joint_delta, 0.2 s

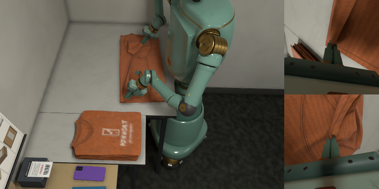R joints 2 90 -78 135 -7 -65 46, 192 -393 46, 49 -11 -86, 84 -19 50, 2. L joints 30 28 -70 109 25 -86 -3, 423 70 39, 60 -13 -79, -77 17 -62, 4. Torso joints 395. Base. Camera 635 1085 1255, -19 -63 -76, -96 27 2

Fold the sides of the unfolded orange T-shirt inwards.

R496499497501493496506498 L497502499503496501502496 B500500500
